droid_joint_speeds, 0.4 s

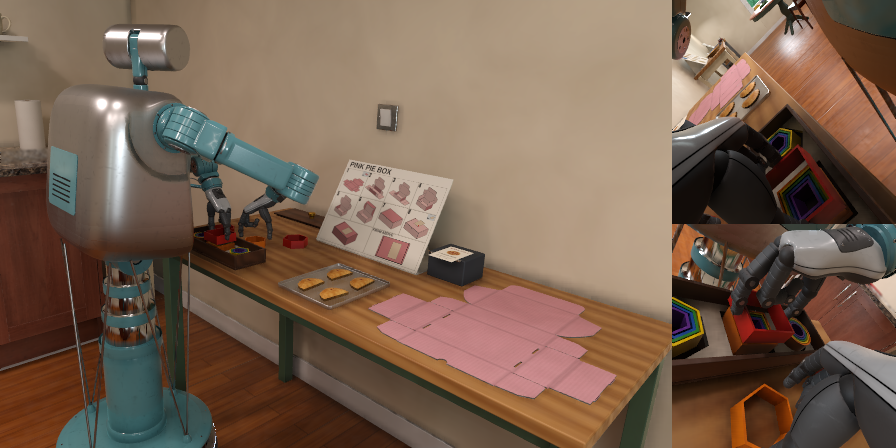R joints 68 30 -80 91 99 -72 -73, 401 -64 43, 0 0 -100, -58 82 0, 54, tips 15 0 124, 15 94 126, 7 44 74. L joints 66 25 -91 124 52 -57 9, 281 -44 65, 0 0 -100, 0 100 0, 45, tips 16 -6 124, 15 -85 125, 6 -45 63. Torso joints 290. Base. Camera -602 -1400 562, 69 67 -28, 71 -71 4

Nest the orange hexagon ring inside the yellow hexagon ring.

[-0.04, -0.01, -0.01, -0.04, -0.02, 0.03, -0.03, 0.44, 0.000, 0.000, 0.000, 0.000, 0.000, 0.000, 0.000, 0.000, 0.000, -0.04, 0.00, -0.03, -0.05, -0.04, 0.04, -0.03, 0.69, -0.003, 0.002, 0.001, 0.000, 0.000, 0.000, 0.000, 0.000, 0.000, 0.000, 0.000, 0.000, 0.000]
